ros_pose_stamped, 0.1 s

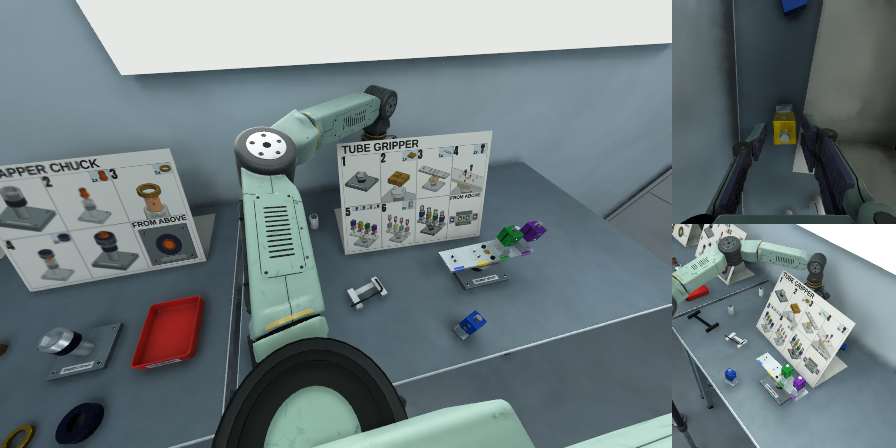R 804 -251 80, 0 0 -100, -100 -8 0, 44. Base. Head -12 48. Camera 233 -17 540, 65 -14 -74, -21 -98 0
pose: {position: {x: 0.8038, y: -0.2507, z: 0.0801}, orientation: {x: 0.734, y: -0.679, z: 0.001, w: 0.000}}
gripper: {position: 0.0436}
base: {forward: 0.0000, left: 0.0000, turn_left: 0.000}
head: {pan: -0.211, tilt: 0.837}

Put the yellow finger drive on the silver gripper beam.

pose: {position: {x: 0.8038, y: -0.2506, z: 0.0752}, orientation: {x: 0.734, y: -0.679, z: 0.001, w: 0.001}}
base: {forward: 0.0000, left: -0.0001, turn_left: 0.000}
head: {pan: -0.212, tilt: 0.836}
